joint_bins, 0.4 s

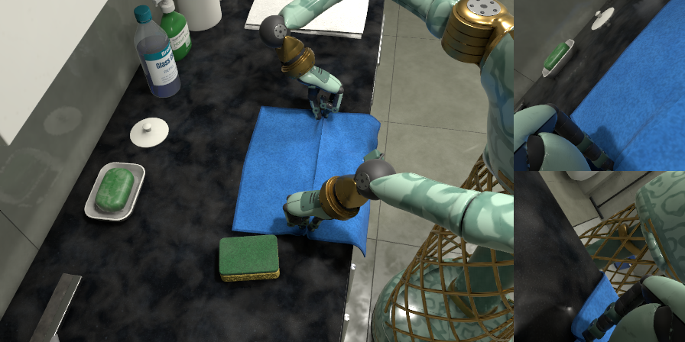R joints 94 95 74 98 -58 -97 -139, 227 -346 14, 15 15 -98, -72 69 0, 0, tips 11 30 105, 16 42 105, 5 37 55. L joints 100 -15 63 71 77 39 -124, 406 -160 14, 0 0 -100, -72 69 0, 0, tips 13 -29 105, 14 -43 106, 5 -37 54. Torso joints 705. Camera 641 166 724, -26 -53 -81, -85 53 -7

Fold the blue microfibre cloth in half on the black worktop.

130 128 130 129 128 125 130 1 128 128 128 128 128 128 128 129 126 130 129 130 130 130 129 127 0 128 128 128 128 128 128 128 127 127 128
